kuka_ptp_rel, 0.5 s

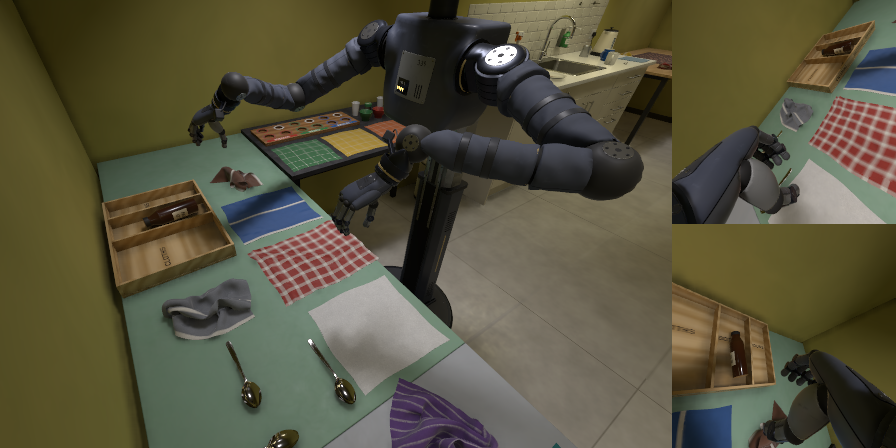R joints 47 34 -36 92 8 -104 52, 612 -351 292, -9 -24 -97, 80 -60 8, 66, tips 15 6 124, 21 87 125, 4 87 125, -12 87 121, -28 90 109. L joints 58 68 -71 131 49 -60 44, 450 210 271, 0 0 -100, -92 40 0, 36, tips 15 -22 124, 21 -72 126, 4 -72 125, -12 -72 122, -28 -75 109. Torso joints 849. Base. Camera 820 684 732, -44 -66 -61, -84 54 2

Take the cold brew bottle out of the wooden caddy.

R: PTP_REL {A1 1.22, A2 -1.01, A3 -0.21, A4 -2.93, A5 -1.37, A6 -0.46, A7 0.98}
R: GRIP(65.9)
L: PTP_REL {A1 -0.05, A2 1.89, A3 0.28, A4 -1.00, A5 2.72, A6 2.88, A7 -3.68}
L: GRIP(35.9)
